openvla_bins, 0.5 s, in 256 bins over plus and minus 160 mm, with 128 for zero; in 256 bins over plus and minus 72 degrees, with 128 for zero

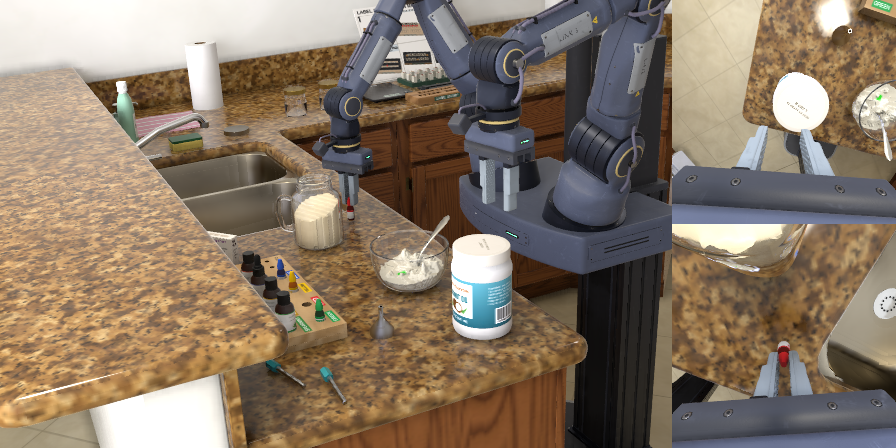R 32 -58 2000, 7 93 37, -81 -16 57, 11. L 262 -40 1397, 8 93 36, -55 -26 79, 38. Base. Camera 732, -7 -93 -37

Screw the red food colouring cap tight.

128 128 128 135 213 162 1 128 128 128 128 128 128 89 128 128 128
